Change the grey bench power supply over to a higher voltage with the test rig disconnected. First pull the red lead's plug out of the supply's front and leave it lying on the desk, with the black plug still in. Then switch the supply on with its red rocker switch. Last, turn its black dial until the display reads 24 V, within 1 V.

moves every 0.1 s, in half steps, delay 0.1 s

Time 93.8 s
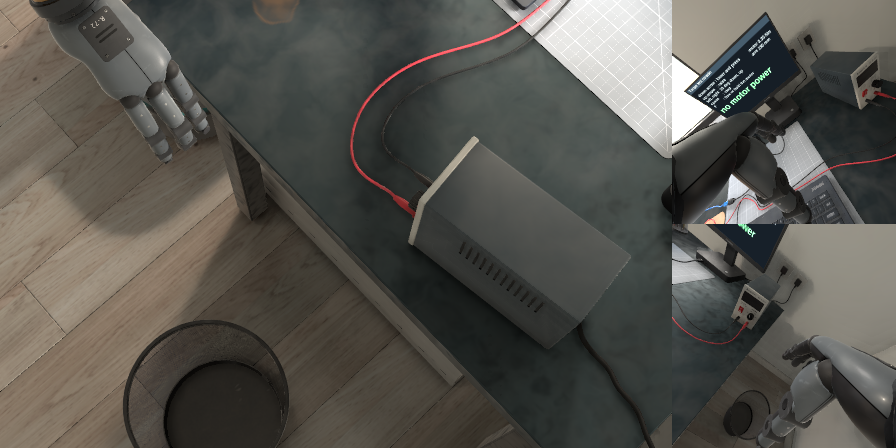C573 R460726358501600500568500427096t517487622i529606624m506607625r482607621e356682397 L559718415500600500432500573096t517513622i529394623m506393625r482393621e560695517

hold
Rm500498500
Rm500481499r501490501
Rm500456486r504458495
Ri500499500m500444464r505437468
Rm500458457r504448448
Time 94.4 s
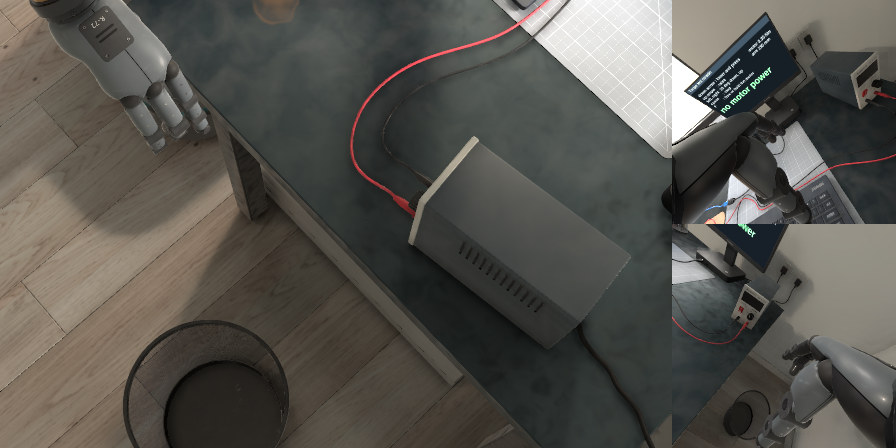C573 R460726358501600500568500427086t517487622i529606624m506574618r485579620e356682397 L559718415500600500432500573096t517513622i529394623m506393625r482393621e560695517

Rm500481468r501476454
Rr500496476
Rm500498493r500500492
Ri500499501m500500496
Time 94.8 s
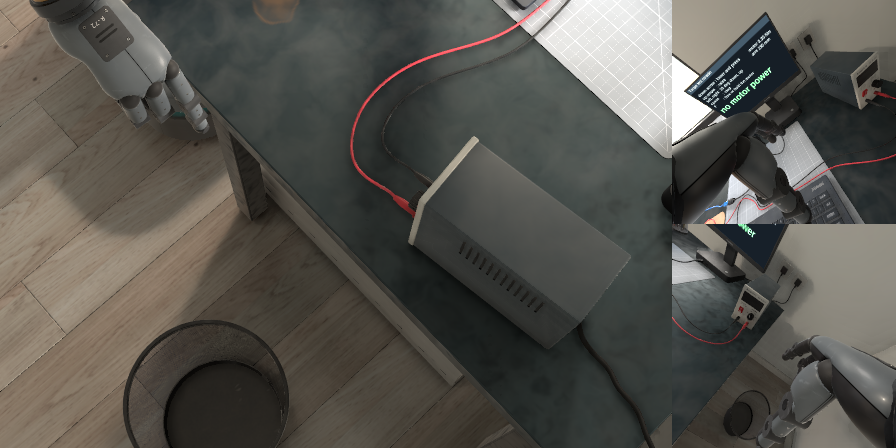C573 R460726358501600500568500427071t517487622i529605624m506544579r487540569e356682397 L559718415500600500432500573096t517513622i529394623m506393625r482393621e560695517

R510506499503508496500t500506502i499489502m500500497
R523514495505518493500t500511502i498484502
R533520493506526489500t500512501i499486500
R539524493506532485500t500512500i499491499
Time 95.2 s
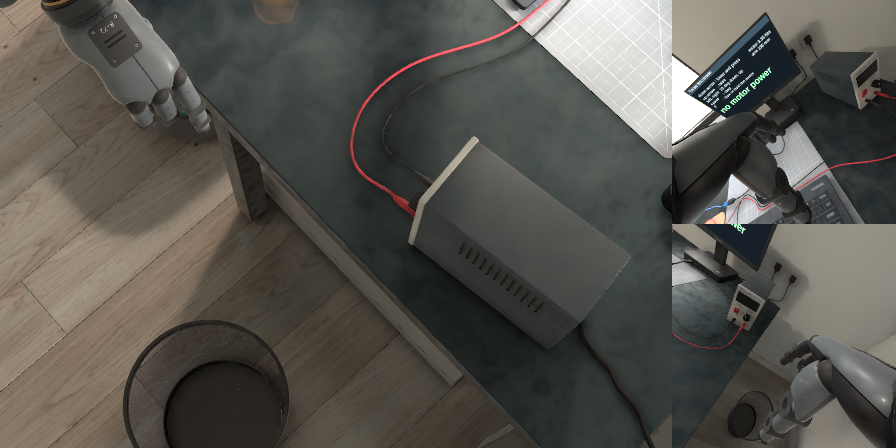C573 R463728357505600503561499421057t517495624i528592626m506544575r487540567e358682395 L558718415500600500432500573096t517513622i529394623m506393625r482393621e560695517

R543526494506532485500t500510500i499491500
R543524494506532485500t500512500i499488500
R543524494506534485500t500513500i499488500
R541526496506532485500t500511500i499488500
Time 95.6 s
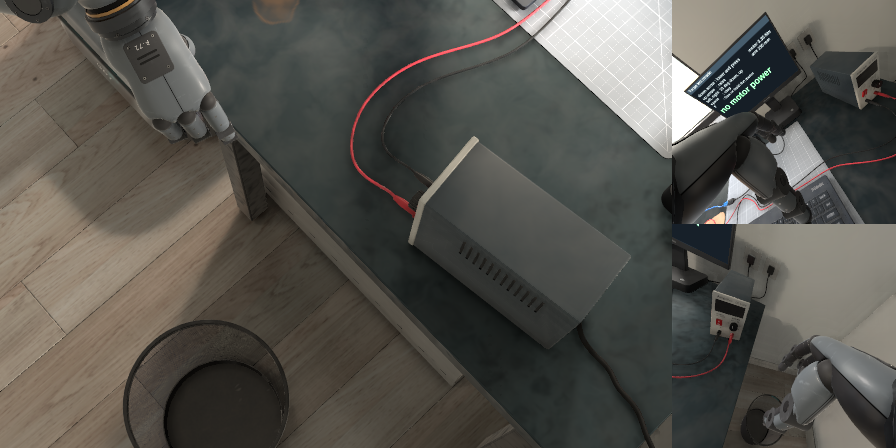C573 R473734356517598506539498408036t517509624i526579625m506544575r487540567e365693389 L558718415500600500432500573096t517513622i529394624m506393625r482393621e560695517

R541526496506532485500t500509500i499488500
R541526494508534485500t500507500i499490500
R541524494508532485500t500508500
R541526496506532487500t500510500
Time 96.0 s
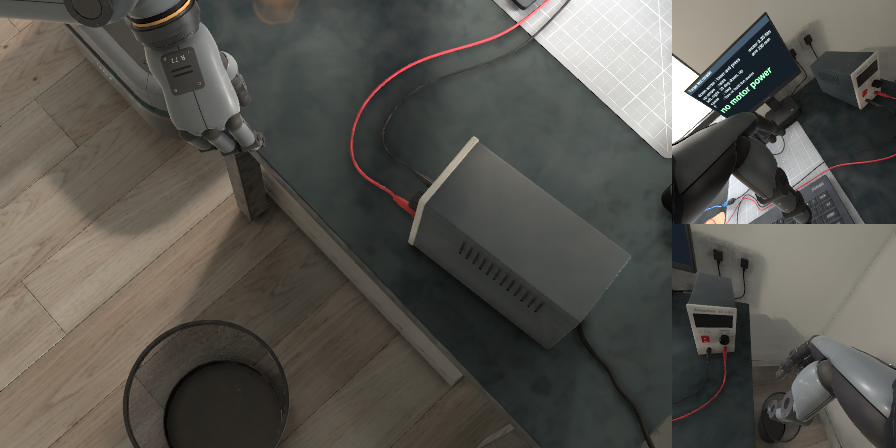C573 R483739355530595506515502401018t517520624i525566625m506544575r487540567e374703384 L559718415500600500432500573096t517513622i529394623m506393625r482393621e560695517

R541526496506534487500t500503499i499494498m500500499r500500499
R543526496506532485500t501513497i499485495m500500497r500500497
R541526496506532485500t500503500i500501500m500499500r500500499
R541524496506532485500t500507499i500498500m500500499
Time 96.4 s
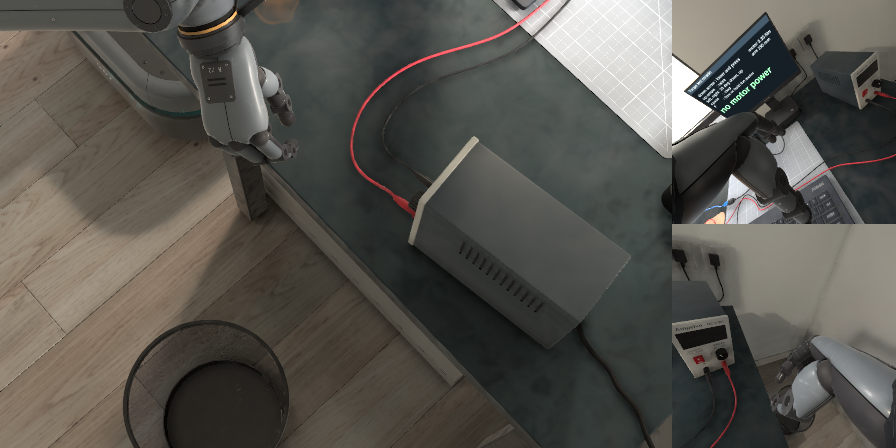C573 R493745353542591502490507401003t517530622i524555622m506544573r487540565e385711382 L559718415500600500432500573096t517513622i529394623m506393625r482393621e560695517

R541526496508534485500t501512496i500493497m500500498r500501498
R543526496506534485500t499500500i500501501m500500501r500500501
R543526498506532487500t499495502i500508502m500500502
R543524498506532487500t499491503
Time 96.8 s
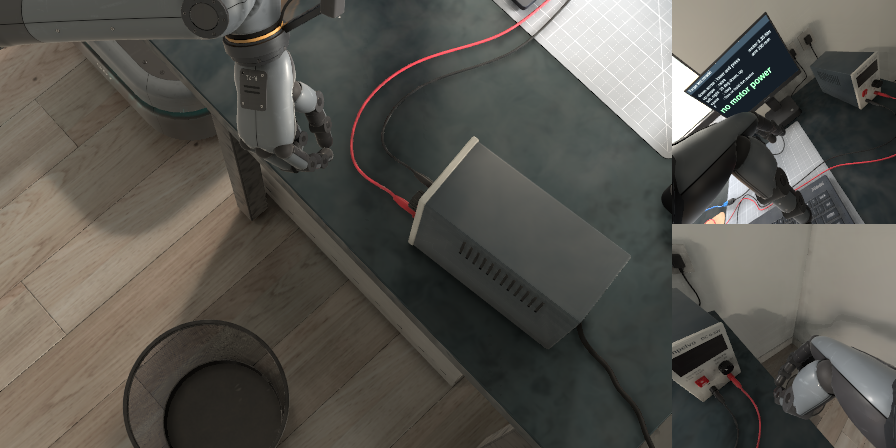C573 R502751352552585496467516407000t517536621i524555623m506543573r487540565e396718382 L559718415500600500432500573096t517513622i529394623m506393625r482393621e560695517

R541526498506532485500e550510501
R541524496506532485500e549492495
R539524495506530487500e547486495
R537520497506528487500e545488498
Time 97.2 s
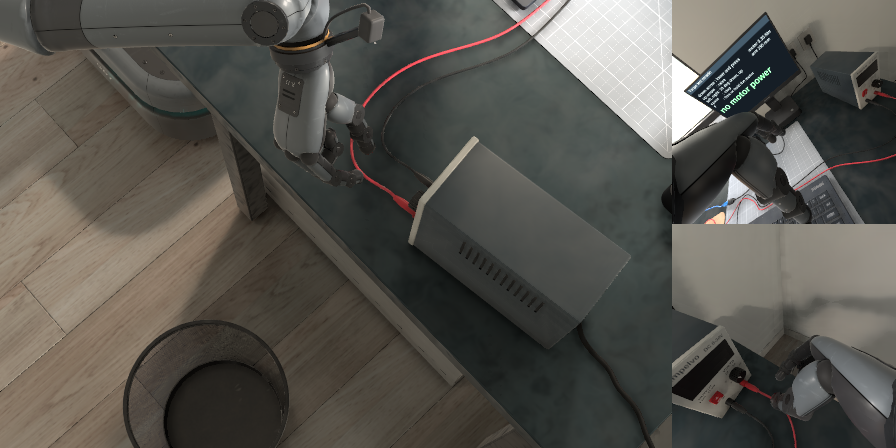C573 R512756351559580487447525419008t517529624i525564625m506544575r487540566e408721382 L559718415500600500432500573096t517513622i529394623m506393625r482393621e560695517

R525514497505520491500e531490498
R510506499e515488496
R502500500500502498500e503490496
hold
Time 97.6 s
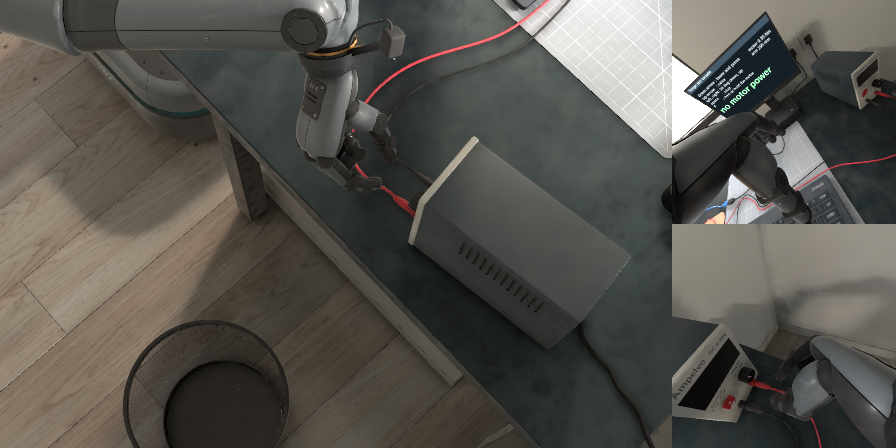C573 R517759350561577482439531427008t517529624i525564625m506544575r487540566e415718382 L559718415500600500432500573096t517513622i529394624m506393625r482393621e560695517

hold
hold
R507510493
R514520484e514496500
R521526481e523486497
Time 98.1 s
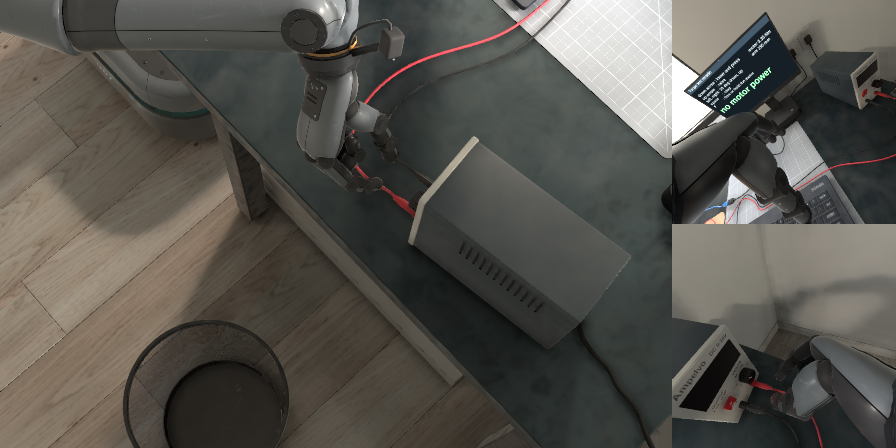C573 R518760349561577482439531427008t517529624i525564625m506544575r487540566e416717381 L558718415500600500432500573096t517513622i529394623m506393625r482393621e560695517

R521526479
R519526480500502500500
R514522486
R509518491
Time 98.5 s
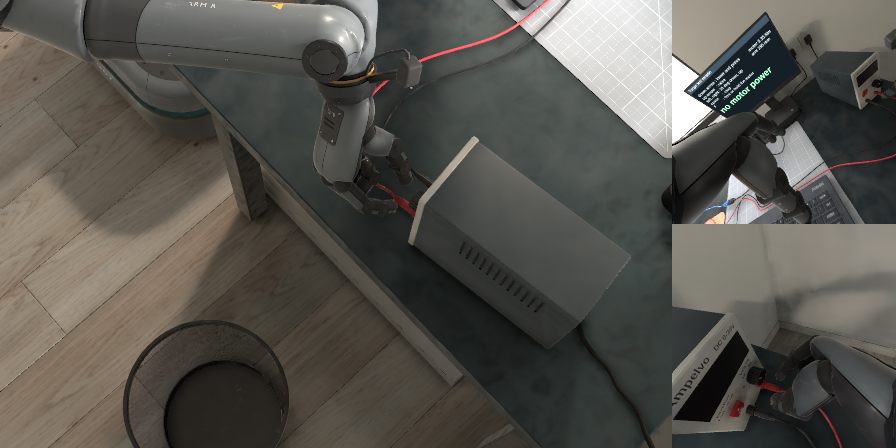C573 R522766345561577482439531427008t517529624i525564625m506544575r487540566e420717382 L559718415500600500432500573096t517513622i529394623m506393625r482393621e560695517

R507514495e508494499
R503508496e507488497
R502502498e503488496
R500502500
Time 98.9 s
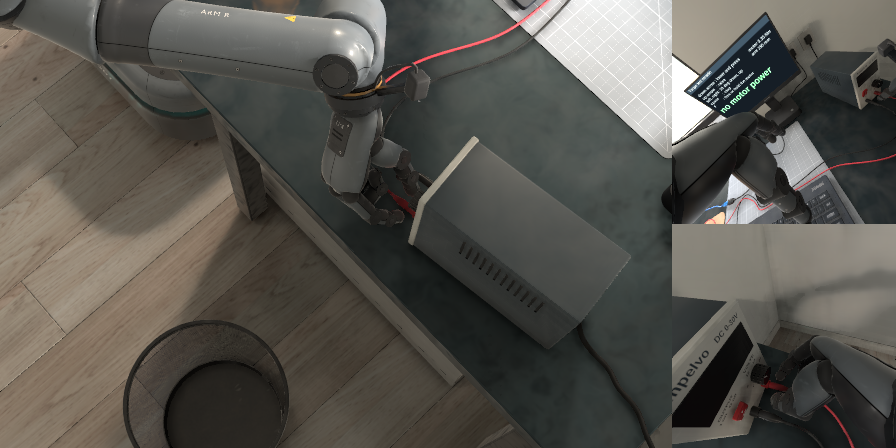C573 R524769343561577481439531427008t517529624i525564625m506544575r487540566e423716382 L559718415500600500432500573096t517513622i529394623m506393625r482393621e560695517

hold
hold
R500500500
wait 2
Rt500505500i499496500
hold
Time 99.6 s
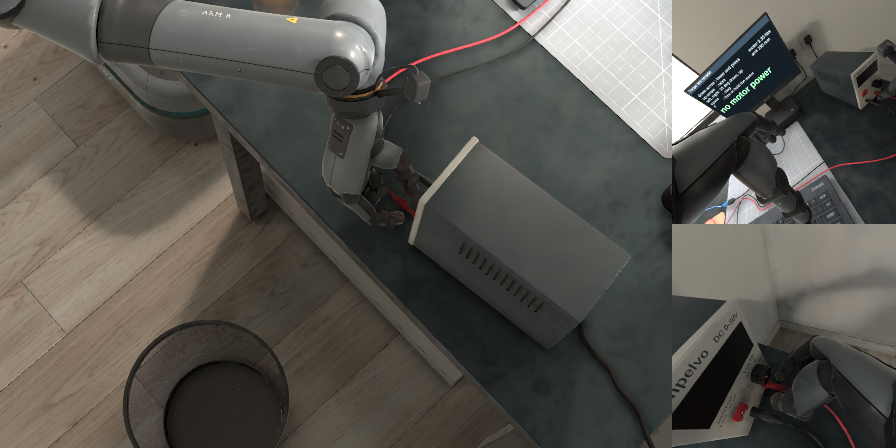C573 R524769343561577482439531427008t517529624i525564625m506544575r487540566e423715382 L559718415500600500432500573096t517513622i529394623m506393625r482393621e560695517

Rt500505500i500496500
Rt500505500i499495500
Rt500504500
Rt500505500i499495500
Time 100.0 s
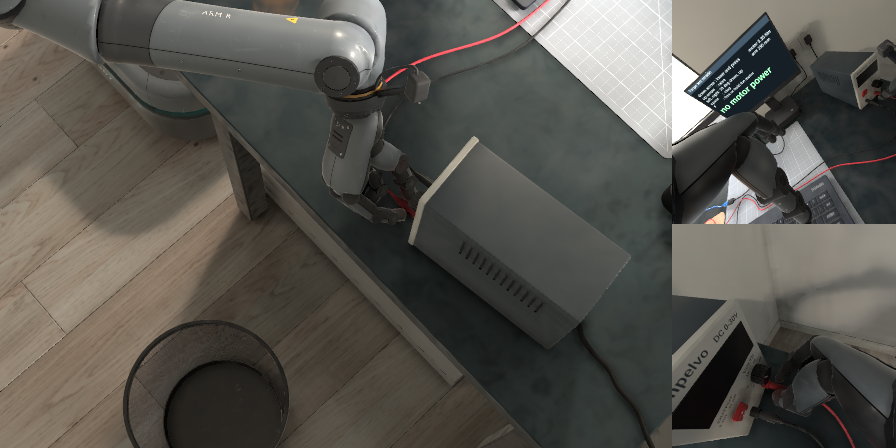C573 R524769343561577482439531427000t517535624i525559625m506544575r487540566e423715382 L559718415500600500432500573096t517513622i529394624m506393625r482393621e560695517

R500502500t501503499i500496499
Rt501510497i499490496m500500498r500500498
Rt502516493i499484492m500500497r500500497
Rt502518493i499483492
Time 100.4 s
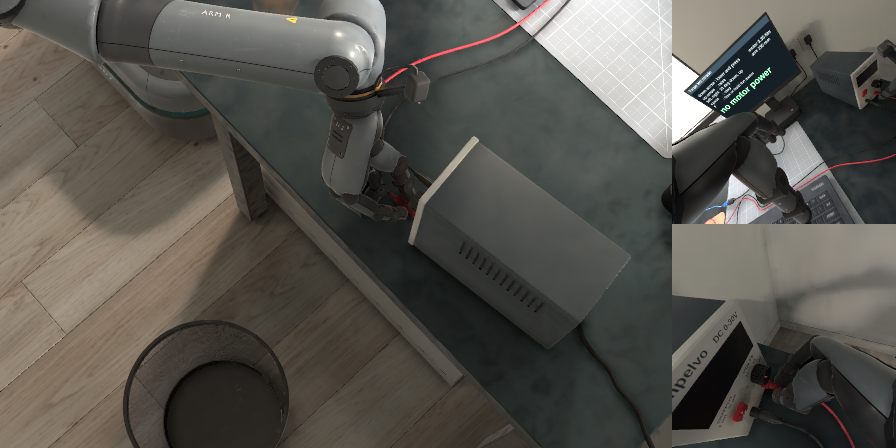C573 R523769343561577481439531427000t517536624i524557625m506544575r487540566e423715382 L558718415500600500432500573096t517513622i529394623m506393625r482393621e560695517

Rt502519493i498483492m500500497r500500497
R500500502m500500497r500500497
Rm500500497
Rm500500497r500500497
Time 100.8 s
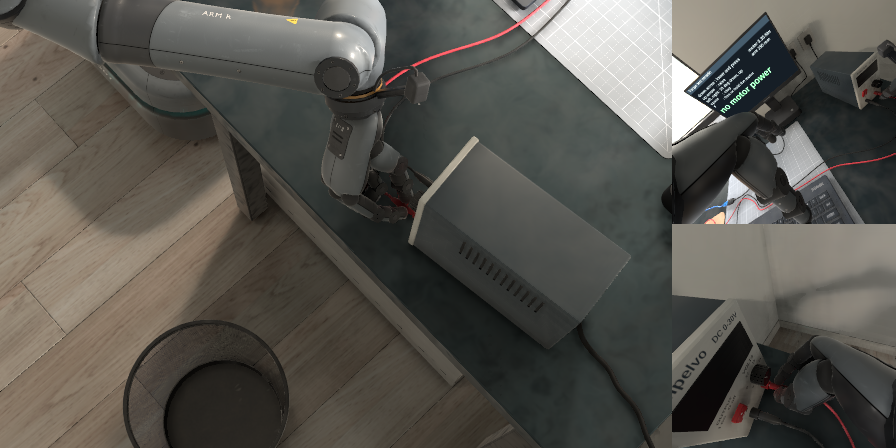C573 R523769343561577481439531428000t516538623i524556624m506544571r487540562e423715382 L559718415500600500432500573096t517513622i529394624m506393625r482393621e560695517

hold
R499500504t504517494m500500497r500501497
R495500505
R493502509500498500500m500500497r500501498
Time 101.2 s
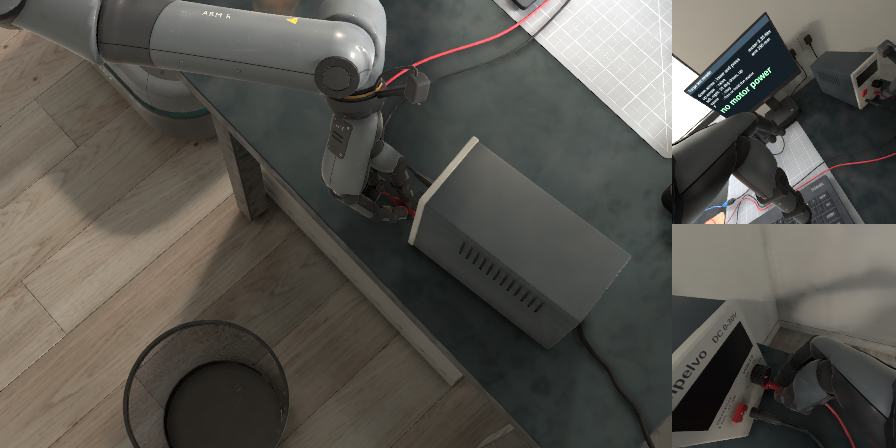C573 R523769343561577481439531428000t516538623i524556624m506544567r487541558e422715382 L559718415500600500432500573096t517513622i529394623m506393625r482393621e560695517

R493502509
R490500513
R481500518500498502500m500501498r500501499
R477500517503498508500
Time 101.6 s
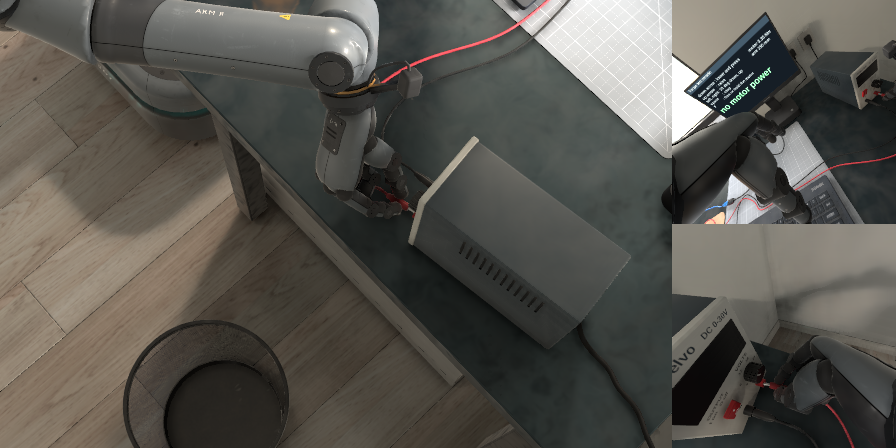C573 R521770346561577482439531427000t515539623i524555624m506544564r487541557e419715381 L559718415500600500432500573096t517513622i529394624m506393625r482393621e560695517

R476500515508496517500
R476500511511492524500
R481502507510492526500 L500500500
R485508506509494521500
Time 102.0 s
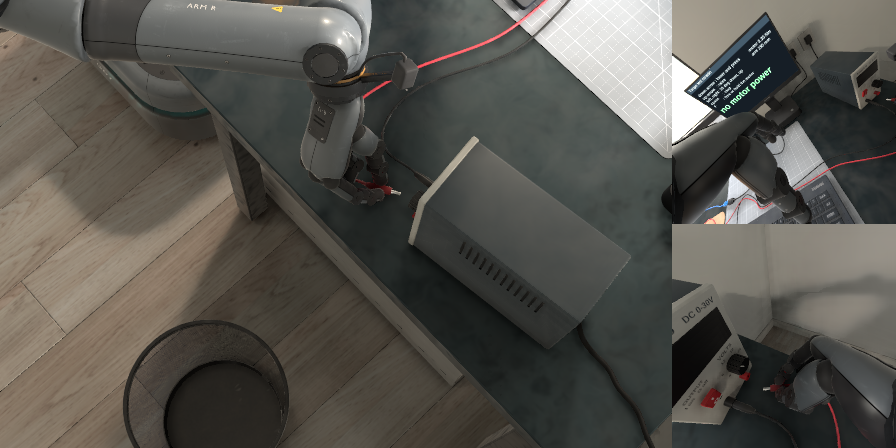C573 R515770349551586489438527426000t514539623i524555624m506545563r486542556e420713380 L559718415500600500432500573096t517513622i529394624m506393625r482393621e560695517

R489512507506496513500
R491512505503498507500t507516494
hold
hold
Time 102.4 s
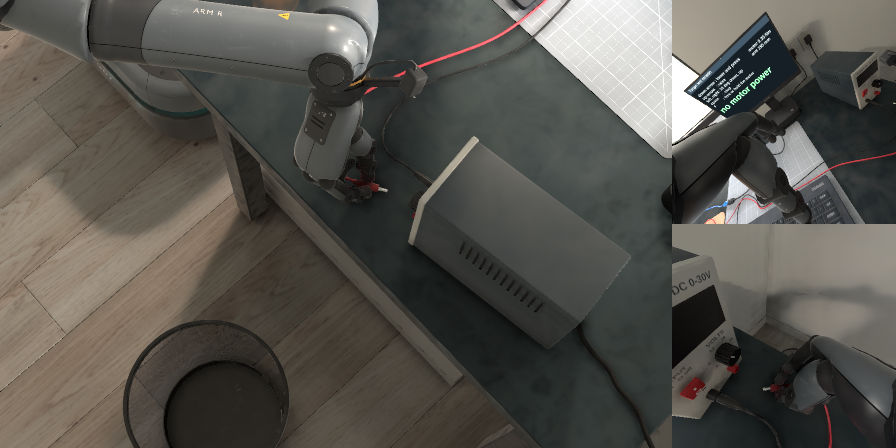C573 R513773350543590493438524425000t514539623i524555624m506545563r486542556e421713381 L559718415500600500432500573096t517513622i529394623m506393625r482393621e560695517

hold
R500500500t503508498i499491497
R500502500t499500500i500499500
Rt500499500i500501500
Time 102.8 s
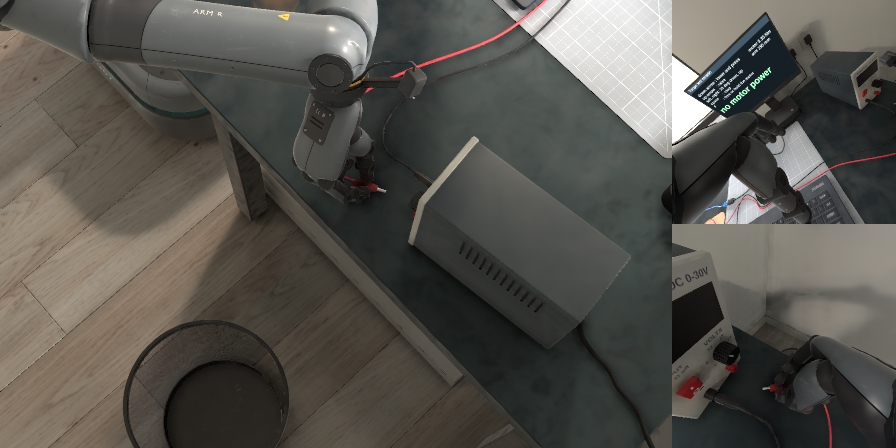C573 R513773350543590493438524425000t515539623i524555624m506545563r486542556e421713381 L559718415500600500432500573096t517513622i529394623m506393625r482393621e560695517

R500498500t500499500i500502500
R500480502t501499499i500502499
R504458503498500498500t500498500i500502500
R515448508489498490500t502490500i501509500m500499504r500499504
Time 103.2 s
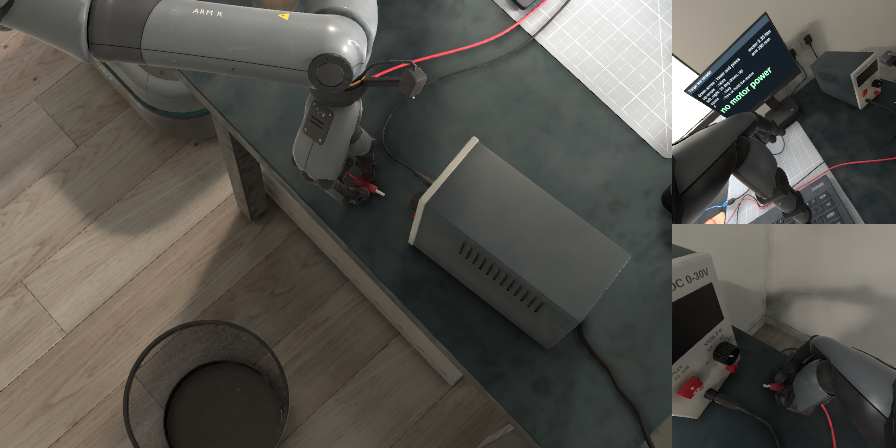C573 R513772351543590493438524425000t514536623i524558625m506545563r486542556e420713380 L559718415500600500432500573096t517513622i529394624m506393625r482393621e560695517

R526450516482496483500t502485500i501513500m500498507r500498506
R535462521477496479500t502488500i501510500m500499509r500498508
R539478522475494476500
R541488522473494476500m500501505r500500504
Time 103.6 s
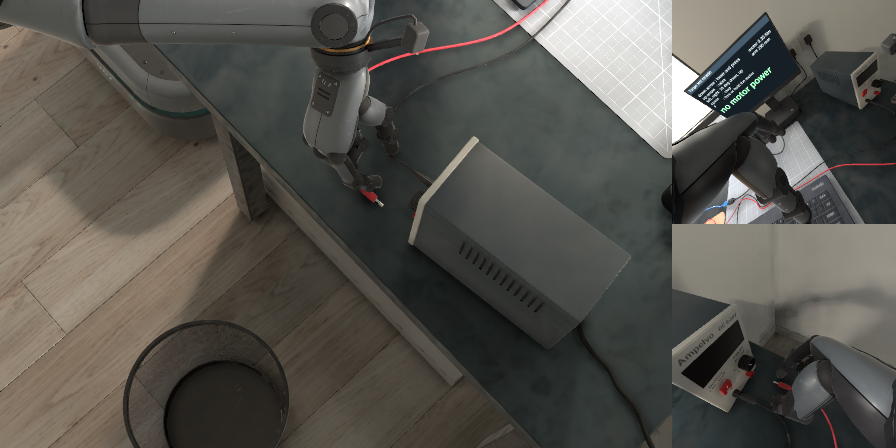C573 R519761353553583484442522421015t516524623i526569624m506543569r487540562e420710379 L559718415500600500432500573096t517513622i529394624m506393625r482393621e560695517

R541490522473494474500e514496502
R537490521475494476500r500500502e516482498
R530492518480496481500m500500501e520480499
R519496511488498488500e514486500
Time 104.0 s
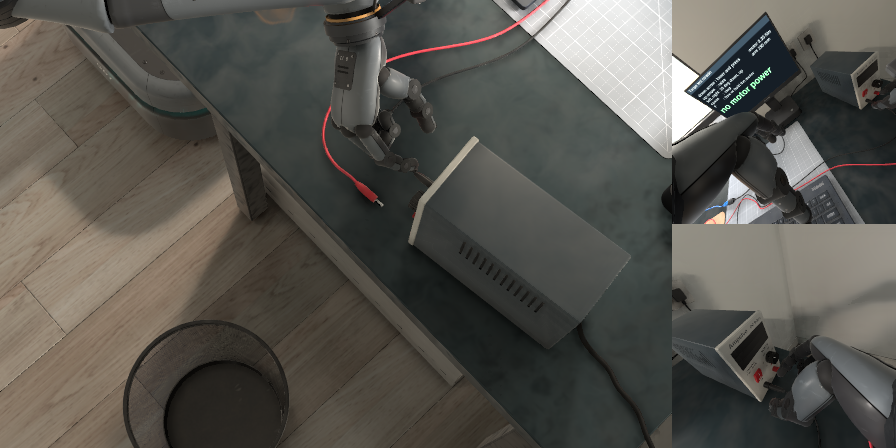C573 R528758358568567472450516415018t516522623i526570624m506544574r487540566e423709380 L559718415500600500432500573096t517513622i529394623m506393625r482393621e560695517

Re508488499
hold
hold
R500500500
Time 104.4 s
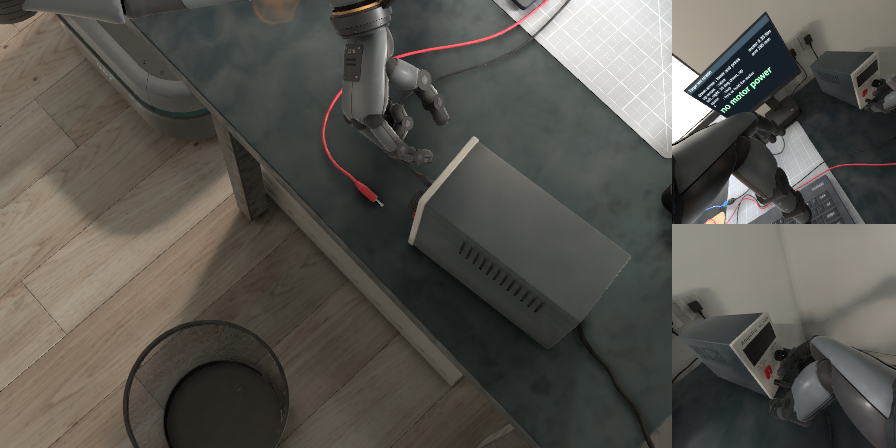C573 R530757359572562469451513414019t516522623i526570624m506544575r487540567e425706380 L559718415500600500432500573096t517513622i529394623m506393625r482393621e560695517

hold
hold
R509500495
R518502488e518490503
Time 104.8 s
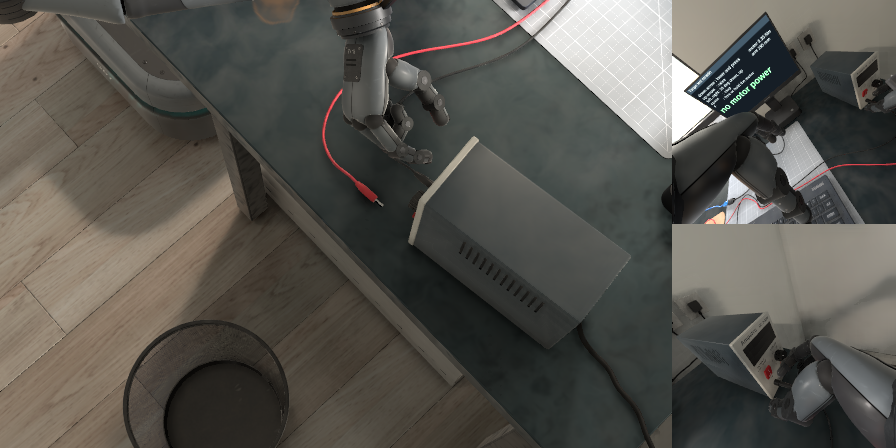C573 R531757359572562469451514414019t516522623i526570624m506544575r487540567e425706380 L559718415500600500432500573096t517513622i529394623m506393625r482393621e560695517

R518502486e518482501
R514500490e518488503
R511500492e512488502
R509498491e514488502
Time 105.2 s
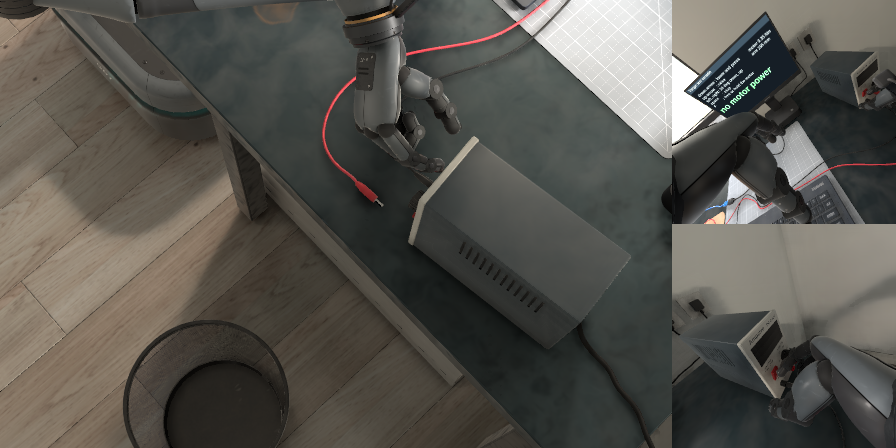C573 R534758356572562469451514414018t516522623i526570624m506544575r487540567e429704380 L559718415500600500432500573096t517513622i529394624m506393625r482393621e560695517

Ri500501501e508494501
R500500500
R486498510i500502501e493486495
R471500516498502498500i500502500e485484492
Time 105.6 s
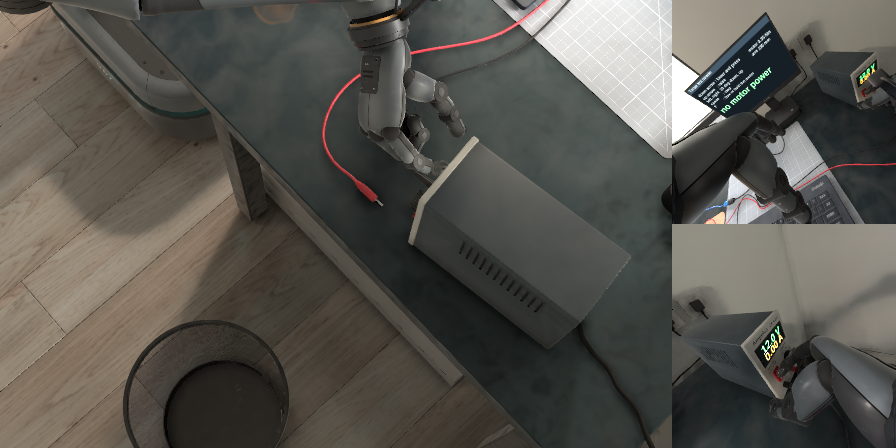C573 R535758356572562469451514414018t516522623i526570625m506544575r487540567e430702380 L558718415500600500432500573096t517513622i529394623m506393625r482393621e560695517

R461500505497514495500e487490494
R456502484495524493500e498486498
R460506466493530491500e510474499
R468508455493532491500i500499500e522474503
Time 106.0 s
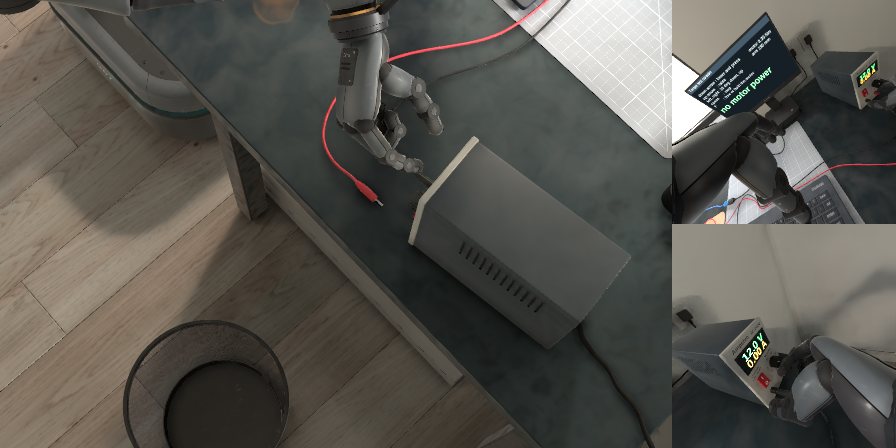C573 R527758356570559461443513419019t516522623i526572625m506544575r487540567e428699379 L559718415500600500432500573096t517513622i529394623m506393625r482393621e560695517

R486506454495524493500e529484508
R504506460496516497500e529496510
R514504470e529498510
R519502480500502500500e519496507
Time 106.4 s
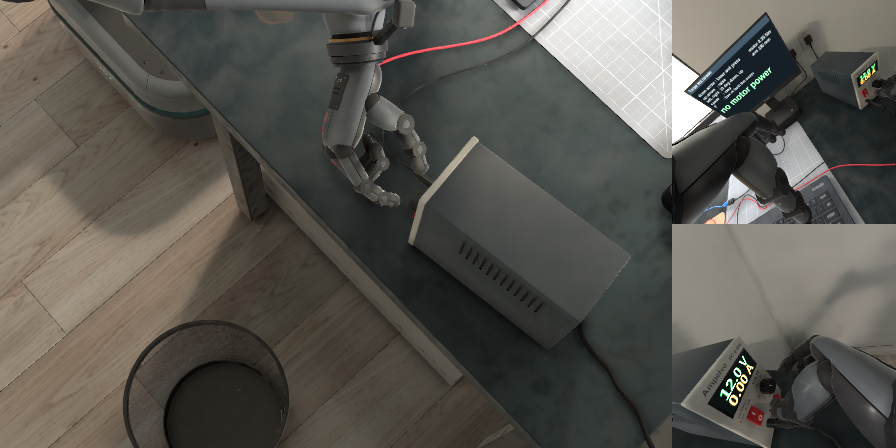C573 R523760345564554446430514430019t516522623i526571625m506544575r487540567e433695380 L559718415500600500432500573096t517513622i529394623m506393625r482393621e560695517

R512500490e512494504
R505500497e510492503
Re508494503
hold
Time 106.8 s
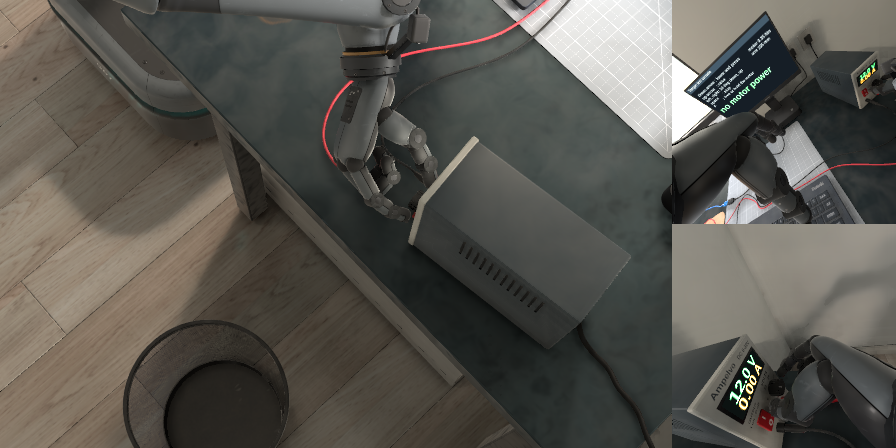C573 R526760342564554445429513431019t516522623i526571625m506544575r487540567e437694381 L559718415500600500432500573096t517513622i529394624m506393625r482393621e560695517

hold
hold
R500502502t501502500i500497500
R498502502t501504500i500495500
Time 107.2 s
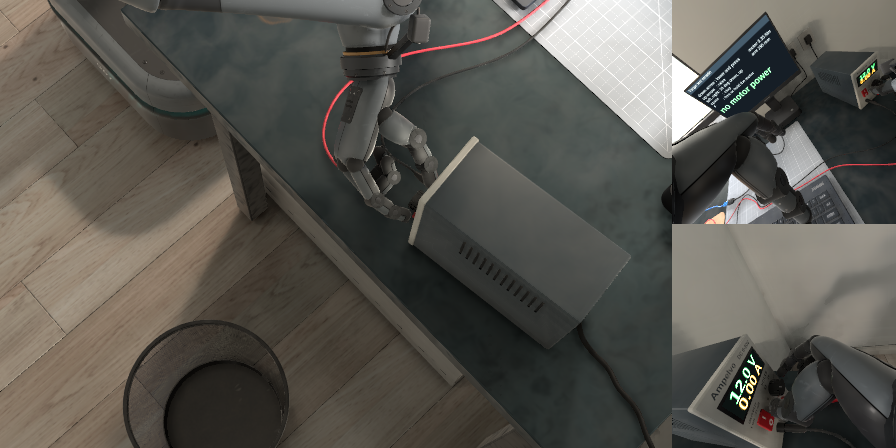C573 R526760343564554445429513431019t516522623i526571625m506544575r487540567e437694382 L559718415500600500432500573096t517513622i529394623m506393625r482393621e560695517

R498502502
Rt500503500i500495500
Rt500503500i500495500
Ri500495500
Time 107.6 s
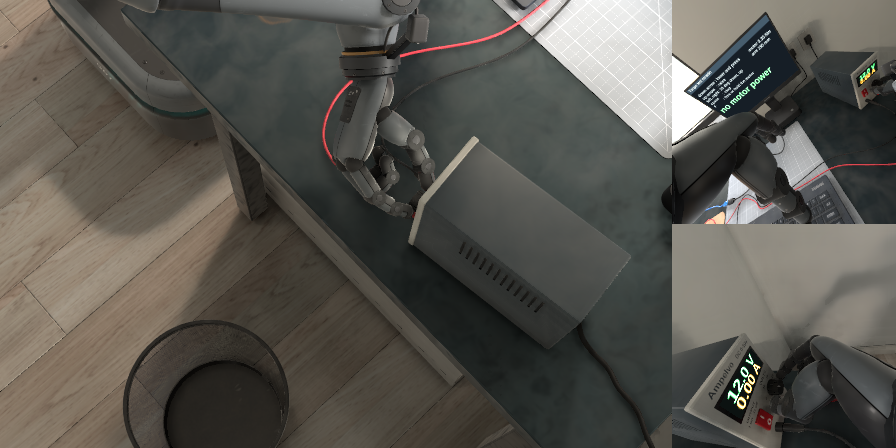C573 R526761343564554445429514431011t517526623i525564625m506544575r487540567e437694382 L559718415500600500432500573096t517513622i529394623m506393625r482393621e560695517

Rt500503501i500499500
Rt500503500
Rt500504500
Rt500505500
Rt500501500i500497499
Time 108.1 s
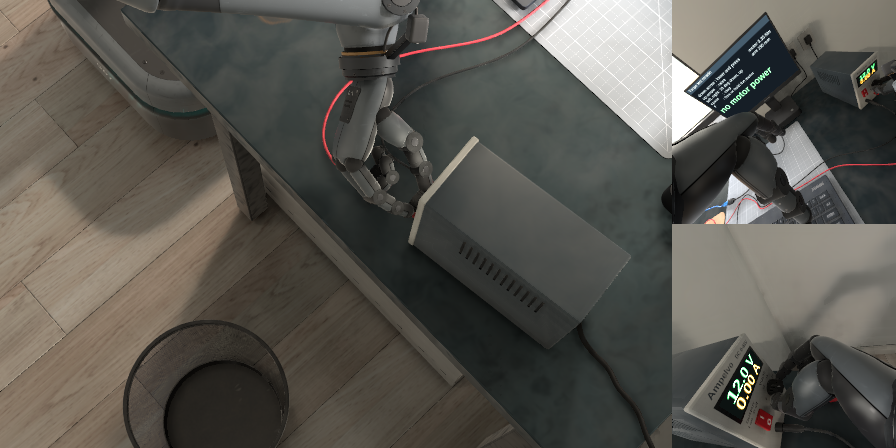C573 R526761343564554445429514431008t517530624i525564625m506544575r487540567e437694382 L559718415500600500432500573096t517513622i529394623m506393625r482393621e560695517

Rt500503499i499493498m500500499r500500499
Rt500506498i499490497m500500497r500500497
R500500500502500498500
R500500500511500492500t501507498m500500497r500500497
R500502500521500483500m500500497r500500497
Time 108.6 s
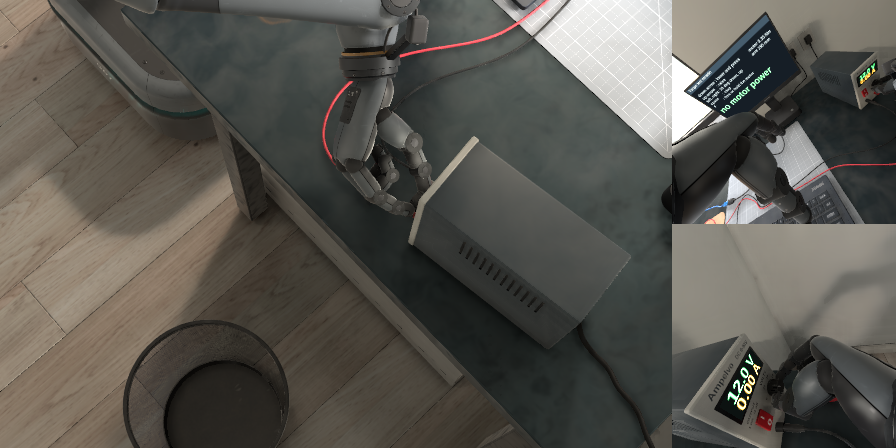C573 R526761343564554446429516431006t516531623i525563625m506544572r487540564e436694382 L559718415500600500432500573096t517513622i529394623m506393625r482393621e560695517

R498502500525498479500m500500497r500500497
R498502500527498478500m500500497r500500497
R498502500527500478500
R498502500527500478500m500500497r500500497
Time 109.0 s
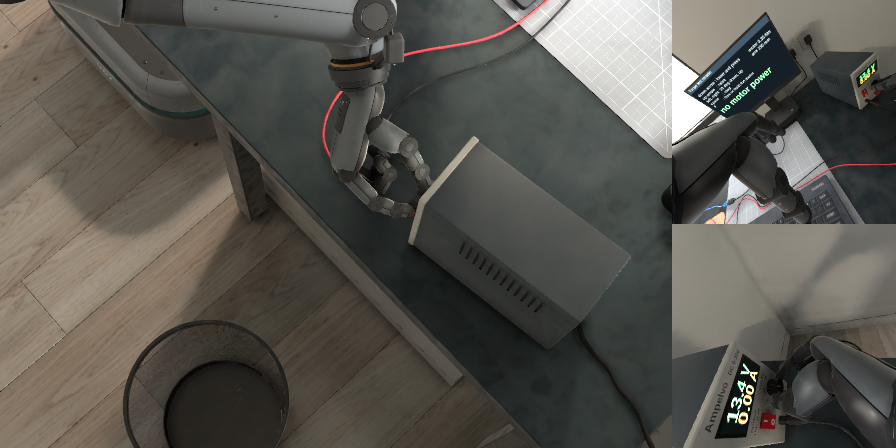C573 R526760343573552456434540437006t517531623i525563625m506544568r487540561e429694379 L558718415500600500432500573096t517513622i529394623m506393625r482393621e560695517

R498504500527498478500
R498504500527498478500
R498504500530500476500m500500497r500501499
R500504500530500476500
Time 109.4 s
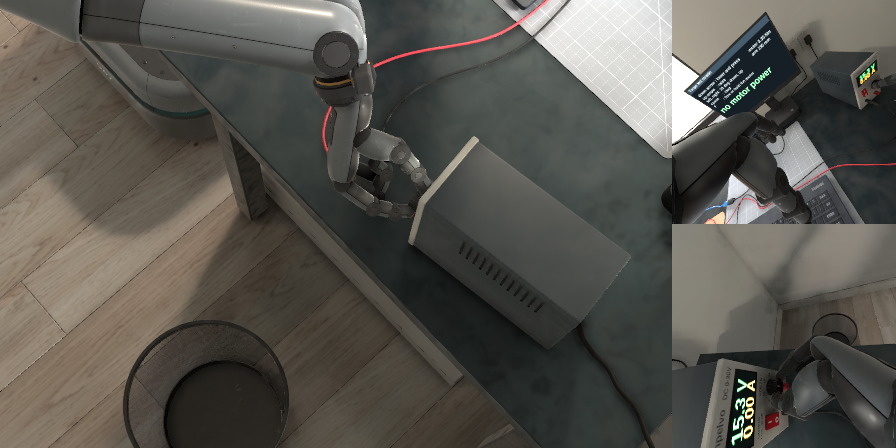C573 R526760343582547467443563448006t517530623i525563625m506544566r487540558e421695377 L558718415500600500432500573096t517513622i529394623m506393625r482393621e560695517

R500506500527498478500
R500506500527498478500m500501499r500501499
R500506502527498478500
R500506502527498478500
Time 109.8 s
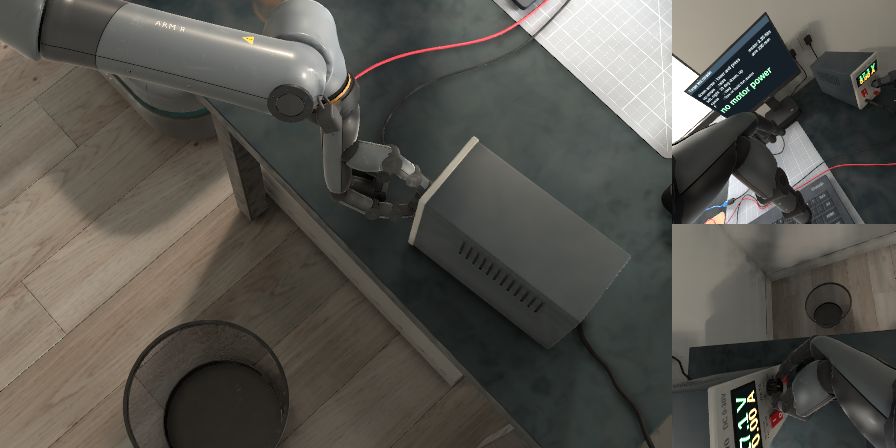C573 R526760342589537476456582463007t517530623i525562625m506545563r487542557e414698376 L558718415500600500432500573096t517513622i529394623m506393625r482393621e560695517

R500508502527498478500 L500500500
R500508502527498478500
R499508504529498478500
R501508504529500478500
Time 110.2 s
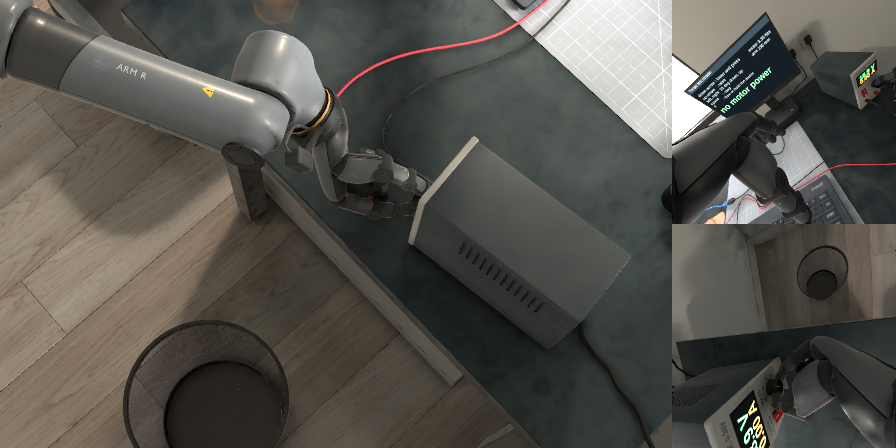C573 R526760342596524483473595485007t517529623i525562625m506545563r487542557e406704377 L558718415500600500432500573096t517513622i529394624m506393625r482393621e560695517

R501508504527500478500
R501508504527498478500
R501508506527498478500
R503508507528498476500
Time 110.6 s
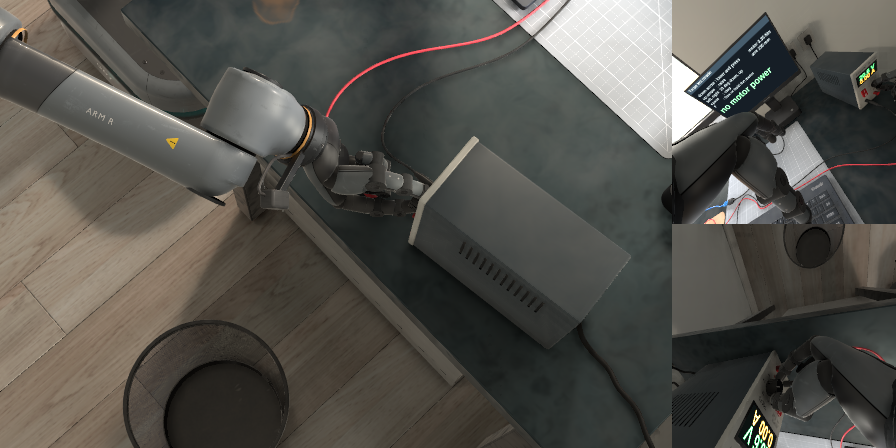C573 R526760342598512486488599503007t517529623i525561624m506545563r487542557e403710379 L558718415500600500432500573096t517513622i529394623m506393625r482393621e560695517

R503508507528498476500
R503508508527498478500
R503508508527498478500t500509498i499495499r500501500
R503508508527498478500
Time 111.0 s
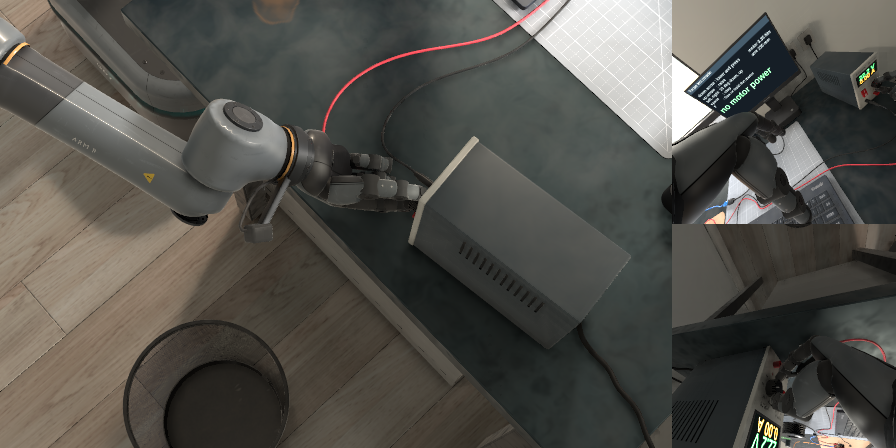C573 R526760342599496487508596526008t517528624i525560624m506545563r487542557e401724384 L558718415500600500432500573096t517513622i529394623m506393625r482393621e560695517

R503508508525498477500
R505506509523500479500
R503506508514500488500
R503504508505498497500
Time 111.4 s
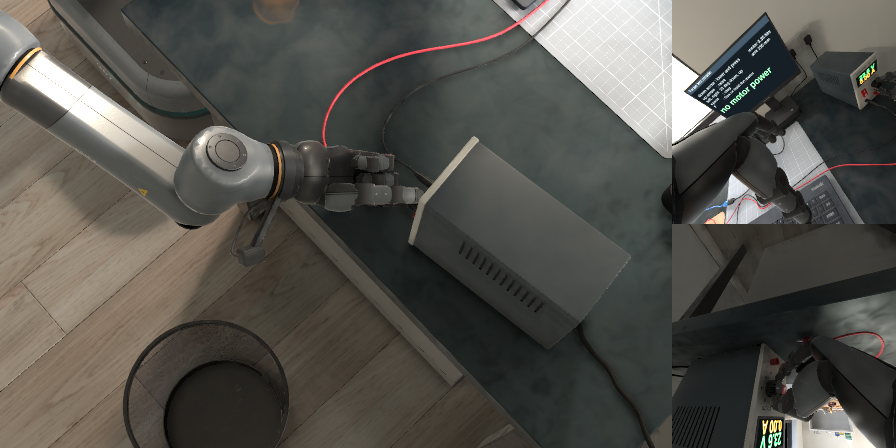C573 R526760342598484485521589541008t516528624i525560625m506545563r486543557e402732389 L558718415500600500432500573096t517513622i529394623m506393625r482393621e560695517

hold
hold
R499502504t501505499i500498499
R496500501t501500500i500499500
Rt500499500i500501500
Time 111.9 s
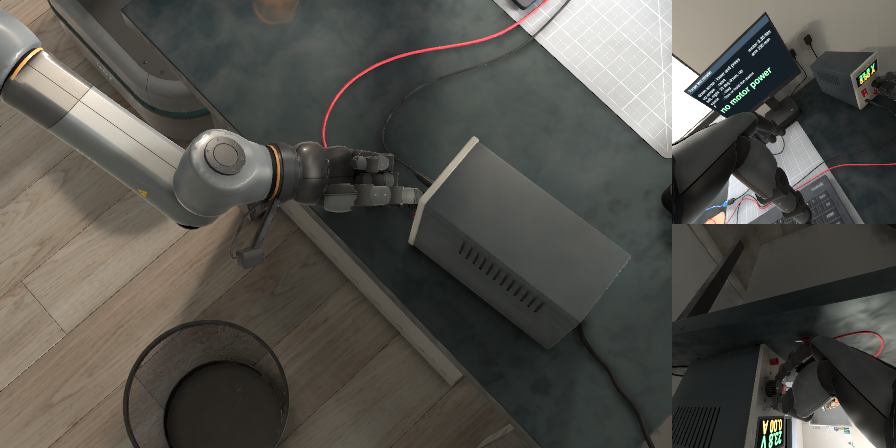C573 R525760342598484485521589541008t516528624i525560625m506545563r486543557e402732389 L558718415500600500432500573096t517513622i529394623m506393625r482393621e560695517

R495500505t500498500i500501500
R488500514t500498500i500502500
R479500523t500497500i500503500 L500500500
R467494532498498502500t500493500i501510500m500499504r500499504
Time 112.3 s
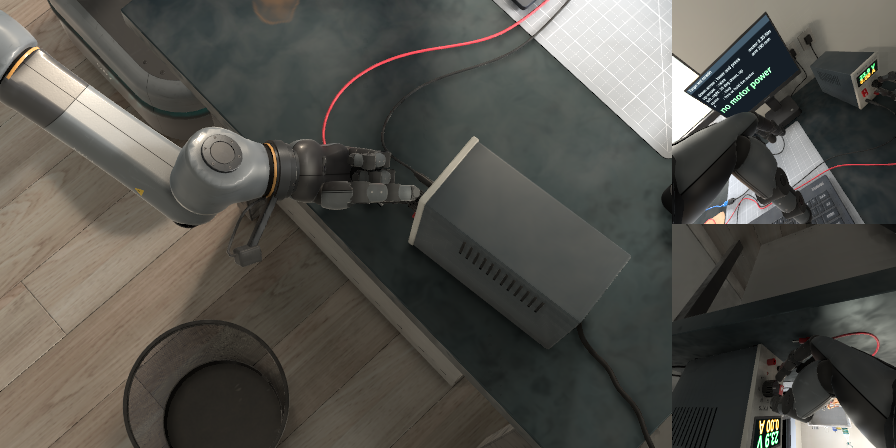C573 R524760343598484486520589541011t516526624i525562625m506545563r486543557e400732389 L559718415500600500432500573096t517513622i529394623m506393625r482393621e560695517

R458484537493494503500t500488500i501515500m500498507r500499505
R455464536487488504500t500486500i501517500m500498508r500499505
R455450536483482506500t500490500m500500506r500499505
R457444534481480507500m500501505r500499505
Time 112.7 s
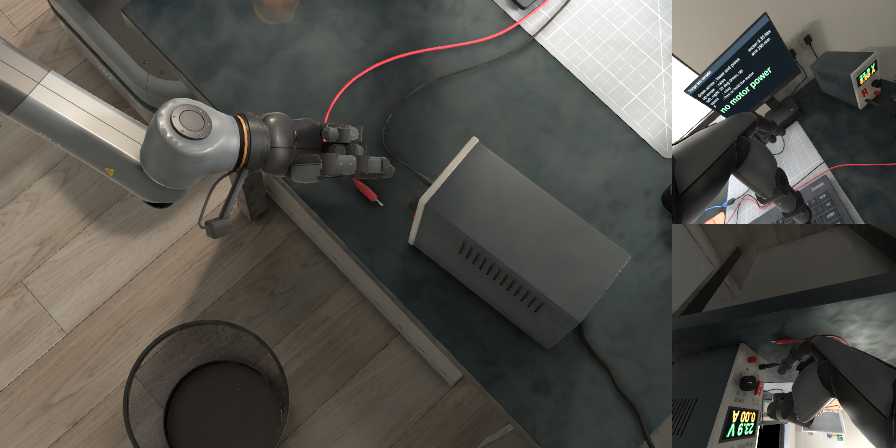C573 R514754352599486493515592536031t516513624i526579625m506543571r487542562e385726389 L559718415500600500432500573096t517513622i529394623m506393625r482393621e560695517

R459446531481482507500i500502500r500499504
R466456524485484506500
R475468517490488503500m500500501
R489484508
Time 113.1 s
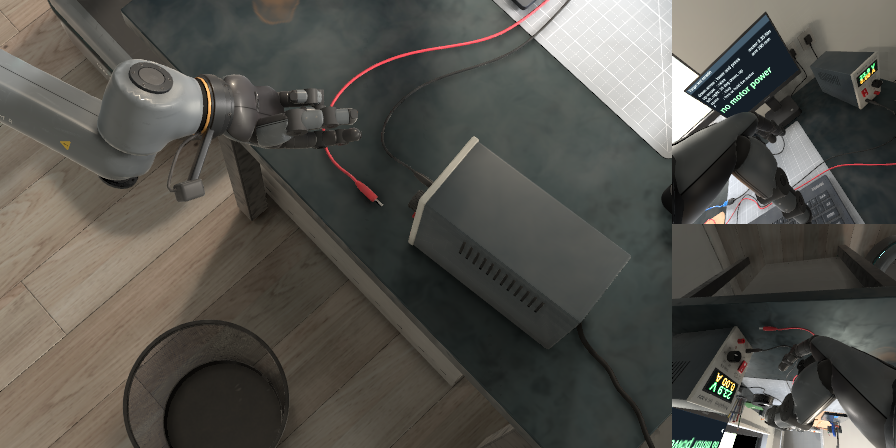C573 R507745358599491505507596526037t516509624i527582625m506544574r487540566e378718388 L559718415500600500432500573096t517513622i529394623m506393625r482393621e560695517

R498494502498498500500
R500498500
hold
hold
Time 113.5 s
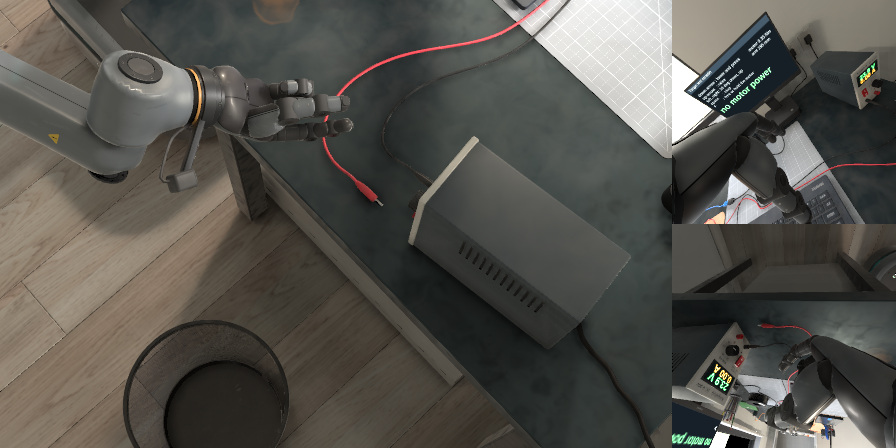C573 R505743359599492508506597524037t516509624i527582625m506544575r487540566e376717388 L559718415500600500432500573096t517513622i529394623m506393625r482393621e560695517

hold
hold
hold
hold
